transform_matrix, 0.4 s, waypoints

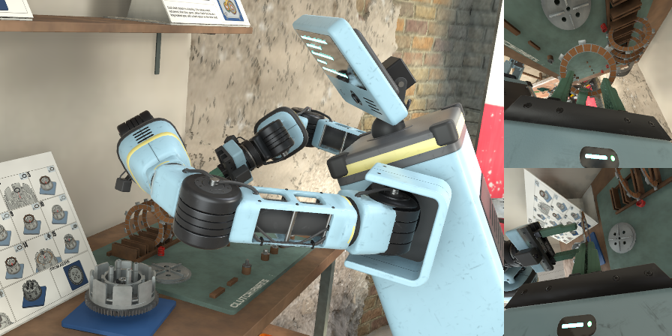R 499 84 203, 62 55 -55, -6 -67 -74, 2. L 534 133 195, -6 -67 -74, 78 -50 38, 51. Base. Camera -59 1377 602, 31 -92 -24, -94 -34 9
right matrix: 0.779 -0.060 0.625 0.499 -0.496 -0.669 0.553 0.084 0.385 -0.741 -0.551 0.203; gripper: 0.002
left matrix: 0.627 0.777 -0.062 0.534 0.552 -0.499 -0.668 0.133 -0.550 0.385 -0.741 0.195; gripper: 0.051
base: 0.000 0.000 0.000

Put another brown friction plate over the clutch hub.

right matrix: 0.778 -0.060 0.625 0.499 -0.496 -0.669 0.554 0.084 0.385 -0.741 -0.551 0.203; gripper: 0.000
left matrix: 0.627 0.777 -0.062 0.533 0.552 -0.499 -0.668 0.123 -0.550 0.385 -0.741 0.181; gripper: 0.050
